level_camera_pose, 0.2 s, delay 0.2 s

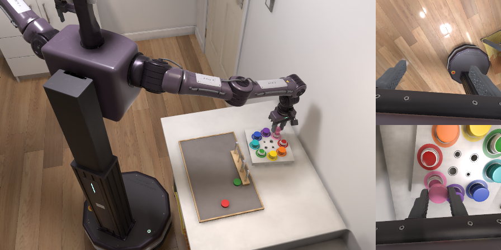R 443 1220 993, -1 100 0, -93 -1 -36, 33. L -554 959 1447, 0 100 0, 92 0 -38, 110. Base. Camera 1302, 1 77 64, 100 -2 0
R611805498499600500407499464033 L362740612500600500592500462110 B500500500

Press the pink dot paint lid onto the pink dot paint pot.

R612810498500600500407500463024
